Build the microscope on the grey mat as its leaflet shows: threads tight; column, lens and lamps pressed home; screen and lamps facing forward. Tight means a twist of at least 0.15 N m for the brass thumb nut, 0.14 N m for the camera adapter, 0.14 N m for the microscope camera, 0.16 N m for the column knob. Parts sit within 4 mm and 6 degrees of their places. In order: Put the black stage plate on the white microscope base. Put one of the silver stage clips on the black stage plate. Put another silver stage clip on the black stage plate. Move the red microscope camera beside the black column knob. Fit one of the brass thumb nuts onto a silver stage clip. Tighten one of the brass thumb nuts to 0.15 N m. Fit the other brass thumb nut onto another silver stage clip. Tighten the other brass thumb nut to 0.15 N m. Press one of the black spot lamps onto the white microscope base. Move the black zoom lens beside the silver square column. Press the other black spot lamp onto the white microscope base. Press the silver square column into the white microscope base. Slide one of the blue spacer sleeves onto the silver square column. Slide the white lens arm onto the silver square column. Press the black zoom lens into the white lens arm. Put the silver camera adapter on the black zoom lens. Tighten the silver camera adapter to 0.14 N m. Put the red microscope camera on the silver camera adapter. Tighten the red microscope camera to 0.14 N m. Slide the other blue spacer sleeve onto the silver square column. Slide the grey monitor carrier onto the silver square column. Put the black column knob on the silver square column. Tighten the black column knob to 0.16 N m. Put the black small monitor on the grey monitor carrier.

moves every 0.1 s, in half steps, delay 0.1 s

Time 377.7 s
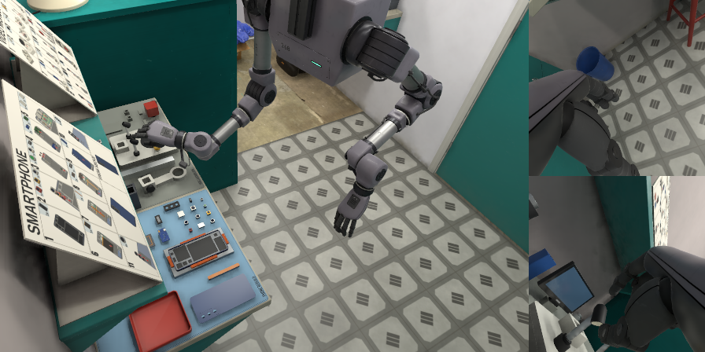C547 R404725497421550536442421481024t515520624i523573626m505543573r489541565l473538558e509703544 L588758443531594515573466559096t515512623i526395624m505394625r484394622l460398603e638669504

Rm500500501
hold
hold
Rt500497501i500505501m500500504
Rt500487502i501516502m500502521
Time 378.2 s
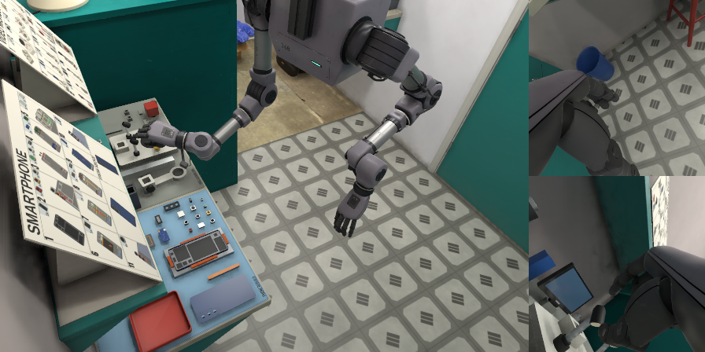C547 R404725497421549536442421481024t515519624i523574626m505543575r489540566l473538559e509703544 L587758443531594515573466559096t515512623i526395624m505394625r484394622l460398603e638669504

Rt500478501i502523501m500522542
Rt500474498i503527497m500555545
Rt500479497m500554529
Rm500541509
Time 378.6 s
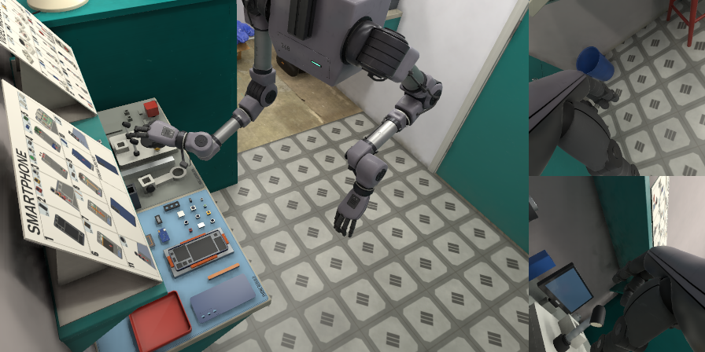C547 R404725497421549536442421481088t515493624i526603625m505588625r489540566l473538559e509703544 L587758443531594515573466559096t515512623i526395624m505394625r484394622l460398603e638669504

Rt500495499m500519500
hold
R501498502t500502500i499494501m500497499
R498484508497502502500t500505501i499491501m500491500
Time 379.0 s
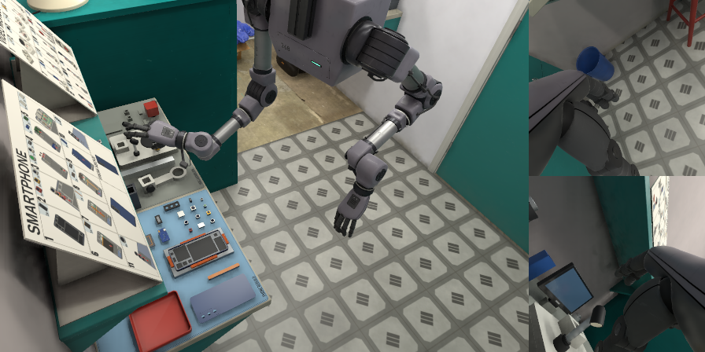C547 R404725497421549536442421481096t515488623i526604625m505605625r489540566l473538559e509703544 L587758443531594515573466559096t515512623i526395624m505394625r484394622l460398603e638669504

R494470517490506503500t500508501i499489501m500488500
R489470529481512506500t500509501i499490500m500489500
R486478540474516508500t500511500i499490500m500489500
R485472546472516507500t500511500i499489500m500489500
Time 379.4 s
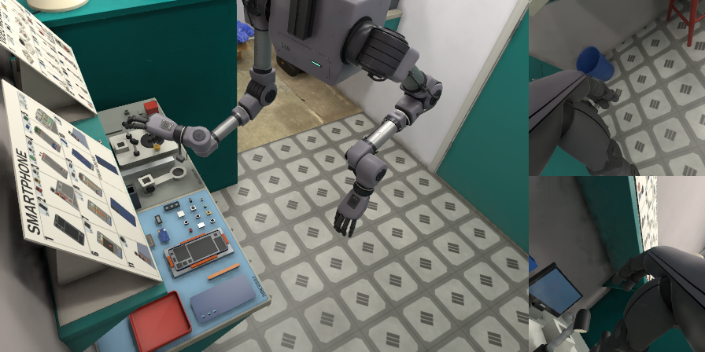C547 R402719503421551535445417497077t515499624i524590625m505590625r489540566l473538559e508703546 L587758443531594515573466559096t515512623i526395624m505394625r484394622l460398603e638669504

R484466544472516507500t500511500i499489500m500489500
R484466544470518508500t500511500i499489500m500489500
R484468544473518509500t500511500i499494500m500490500
R488474535479514507500t500511500i500495500m500495500
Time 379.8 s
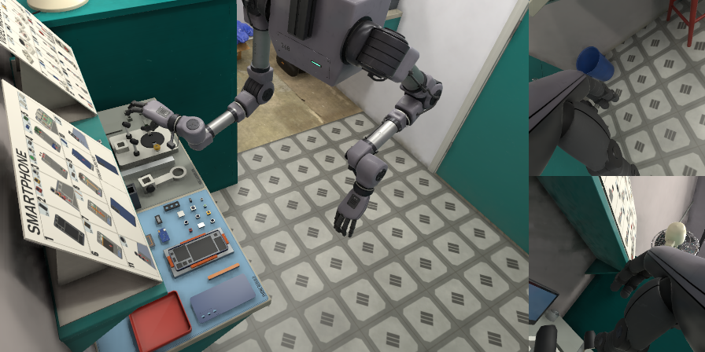C547 R398712513423554533450416522050t515512624i523577625m505577625r489540566l473538559e505703549 L587758443531594515573466559096t515512623i526395624m505394625r484394622l460398603e638669504

R492484523484510504500t500501500i500498500m500499500
R497492511t500509499i499493499m500495499r500500499l500500499
Rt499500500i500498500m500498500r500500501l500500501
R500500500t500501500m500500501l500500501
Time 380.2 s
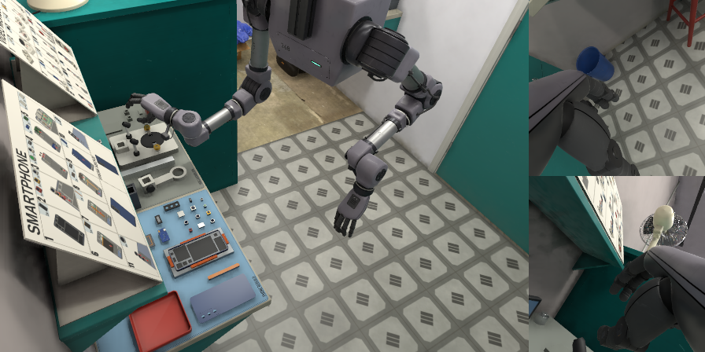C547 R397710516423555532453417530037t515520624i523572625m505572625r489540565l473538559e504703550 L587758443531594515573466559096t515512623i526395624m505394625r484394622l460398603e638669504

Rt501508499i500496500m500496499r500500499l500500499
Rt500501500i500501500m500501500r500499500l500500499 B501500500
Ri500501500 B509497500
Rr500500501l500500501 B524493500
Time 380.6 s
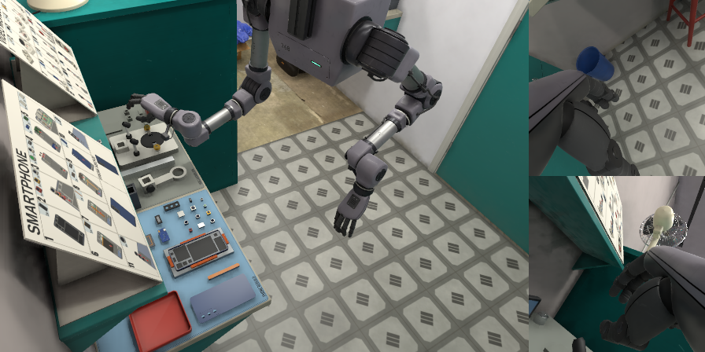C547 R397710516423555533453417530036t515522624i523573625m505572625r489540566l473538559e503703549 L587758443531594515573466559096t515512623i526395624m505394625r484394622l460398603e637669503

B537490500
B542489500
B536490500
B522493500
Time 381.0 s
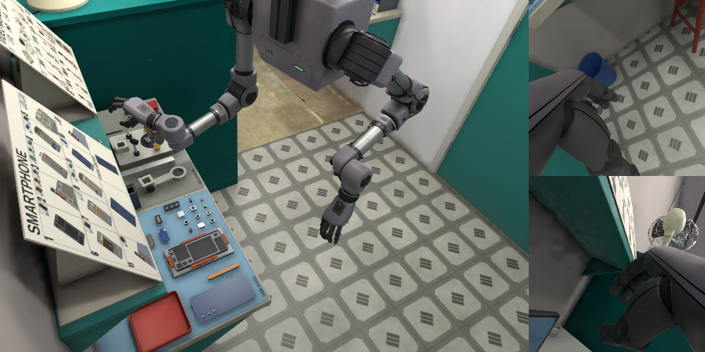C547 R381709507423555532453417530039t515520624i523573625m505574625r489540566l473538560e488703542 L571758434531594515574466559096t515512623i526395624m505394625r484394622l460398603e622669495

hold
hold
hold
hold
